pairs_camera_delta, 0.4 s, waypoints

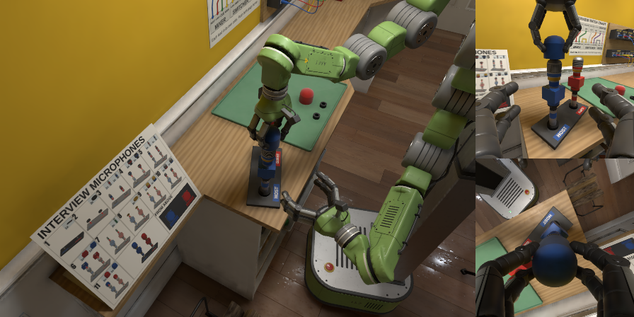R 89 -60 932, 0 65 76, -81 45 -39, 38, tips 19 -27 146, 18 27 146, -18 27 146, -18 -28 146. L 173 82 907, -55 -64 54, 84 -42 36, 100, tips 19 58 147, 18 -58 146, -18 -58 147, -18 58 147. Base. Camera 946, 0 -65 -76

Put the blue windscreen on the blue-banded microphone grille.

R: position x=+0 y=+2 z=+3 rotation rx=-0.2 ry=-0.1 rz=+0.1 grip=-15 thumb thumb_x=-1 thumb_y=+17 thumb_z=-6 index index_x=+1 index_y=-25 index_z=-8 middle middle_x=+1 middle_y=-24 middle_z=-8 ring ring_x=+1 ring_y=+26 ring_z=-9 | L: position x=+0 y=+0 z=+0 grip=+1 thumb thumb_x=+0 thumb_y=+0 thumb_z=+0 index index_x=+0 index_y=+0 index_z=+0 middle middle_x=+0 middle_y=-1 middle_z=+0 ring ring_x=+0 ring_y=+0 ring_z=+0 | base forward=+0 left=+0 turn_left=+0.0
